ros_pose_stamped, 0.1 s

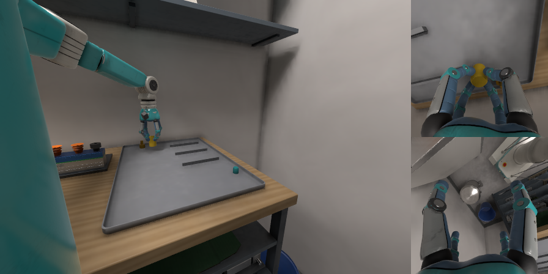R 448 -180 1043, 0 0 -100, 0 100 0, 126, tips 0 -73 123, 72 0 123, 0 72 123, -72 0 123. L 376 716 940, 1 0 -100, -97 -23 -1, 24, tips 0 18 123, 19 0 123, 0 -20 123, -19 0 123. Base. Head 50 15. Camera 137 72 1117, 62 74 -26, 77 -64 0
right_pose: {position: {x: 0.4476, y: -0.1802, z: 1.0431}, orientation: {x: 0.000, y: -1.000, z: 0.000, w: 0.001}}
right_gripper: {position: 0.1261}
right_thumb: {thumb_x: 0.0000, thumb_y: -0.0726, thumb_z: 0.1232}
right_index: {index_x: 0.0724, index_y: 0.0000, index_z: 0.1233}
right_middle: {middle_x: 0.0000, middle_y: 0.0724, middle_z: 0.1233}
right_ring: {ring_x: -0.0724, ring_y: 0.0000, ring_z: 0.1233}
left_pose: {position: {x: 0.3760, y: 0.7162, z: 0.9403}, orientation: {x: -0.786, y: 0.619, z: -0.001, w: 0.003}}
left_gripper: {position: 0.0243}
left_thumb: {thumb_x: 0.0000, thumb_y: 0.0180, thumb_z: 0.1232}
left_index: {index_x: 0.0190, index_y: 0.0000, index_z: 0.1230}
left_middle: {middle_x: 0.0000, middle_y: -0.0197, middle_z: 0.1228}
left_ring: {ring_x: -0.0187, ring_y: 0.0000, ring_z: 0.1231}
base: {forward: 0.0000, left: 0.0000, turn_left: 0.000}
head: {pan: 0.871, tilt: 0.262}

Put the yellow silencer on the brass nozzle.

right_pose: {position: {x: 0.4474, y: -0.1805, z: 1.0430}, orientation: {x: 0.000, y: -1.000, z: 0.000, w: 0.002}}
right_thumb: {thumb_x: 0.0000, thumb_y: -0.0725, thumb_z: 0.1232}
right_index: {index_x: 0.0723, index_y: 0.0000, index_z: 0.1233}
right_middle: {middle_x: 0.0000, middle_y: 0.0723, middle_z: 0.1233}
left_pose: {position: {x: 0.3753, y: 0.7161, z: 0.9645}, orientation: {x: -0.786, y: 0.619, z: -0.001, w: 0.003}}
left_gripper: {position: 0.0097}
left_thumb: {thumb_x: 0.0000, thumb_y: 0.0065, thumb_z: 0.1178}
left_index: {index_x: 0.0024, index_y: 0.0000, index_z: 0.1147}
left_middle: {middle_x: 0.0000, middle_y: -0.0049, middle_z: 0.1157}
left_ring: {ring_x: -0.0022, ring_y: 0.0000, ring_z: 0.1148}
base: {forward: 0.0002, left: 0.0000, turn_left: 0.000}
